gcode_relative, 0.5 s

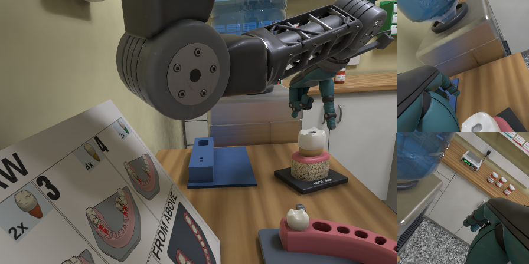R 590 -160 344, 0 0 -100, 100 0 0, 96, tips 15 -12 123, 21 106 124, 4 106 125, -13 107 122. L 394 30 157, 0 0 -100, -92 -38 0, 72, tips 15 13 123, 15 -106 124, 6 -43 75, -10 -40 66. Base. Camera -210 235 323, 95 9 -29, 7 -99 -8

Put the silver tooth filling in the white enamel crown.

T2 G91 G1 X-30.1 Y12.2 Z5.0 A-0.1 B0.0 C5.8 S38.8
T2 M100 (thumb) 0.0 -23.3 2.3
T2 M100 (index) -0.3 26.8 1.9
